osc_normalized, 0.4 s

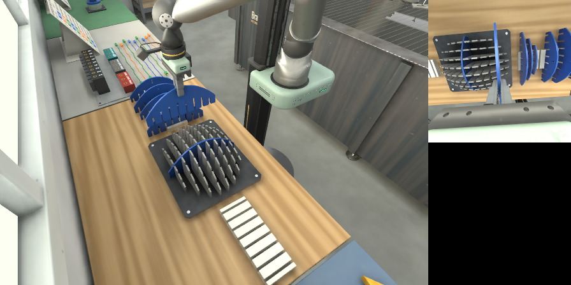R 63 -518 241, 0 -1 -100, -100 -1 0, 5. Base. Camera 662 -721 674, -59 32 -74, 49 87 -2

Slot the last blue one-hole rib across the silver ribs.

[0.539, 0.001, -0.050, 0.000, 0.000, 0.000, 1.00, 0.000, 0.000, 0.000]
